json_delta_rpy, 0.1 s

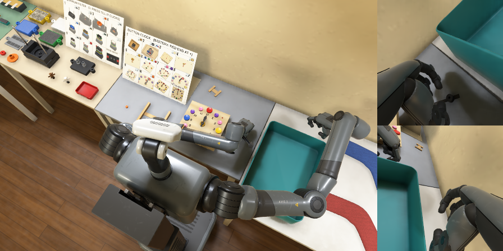R 610 -444 147, -1 -1 -100, 60 80 -1, 18, tips 17 22 108, 26 70 109, 6 44 75, -13 40 66. L 498 -157 27, 0 0 -100, -99 15 0, 12, tips 17 -26 108, 26 -66 109, 6 -43 75, -13 -40 67. Base. Camera -119 -221 1283, 38 24 -89, 48 -88 -4

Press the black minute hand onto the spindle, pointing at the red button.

{}
